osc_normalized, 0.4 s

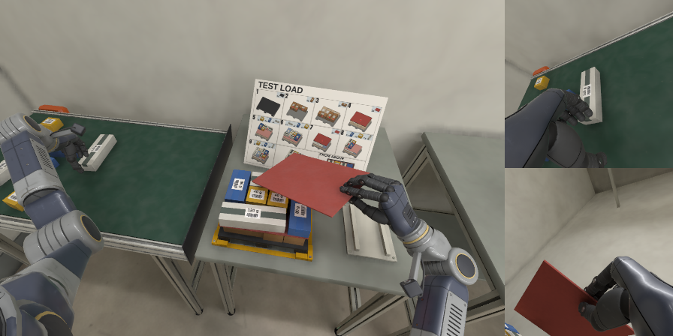R 457 -155 232, 57 79 -22, 10 20 97, 0, tips 15 37 123, 20 49 125, 4 49 124, -13 47 121, -27 49 110. L 578 618 105, 0 0 -100, -90 -43 0, 58, tips 15 -10 125, 21 -83 126, 4 -83 125, -12 -83 122, -27 -85 109. Base. Camera 113 11 643, 68 8 -73, 12 -99 0

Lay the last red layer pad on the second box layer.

[0.069, 0.132, -0.006, -0.007, -0.006, 0.299, 1.00, 0.000, 0.000, 0.000, 0.000, 0.000, 0.000, 0.000, 0.000, 0.000, 0.000, 0.000, 0.000, 0.000, 0.000, 0.000, 0.000, 0.000, 0.000, 0.000, 0.000, 0.000, -0.19, 0.000, 0.000, 0.000, 0.000, 0.000, 0.000, 0.000, 0.000, 0.000, 0.000, 0.000, 0.000, 0.000, 0.000, 0.000, 0.000, 0.000, 0.000]
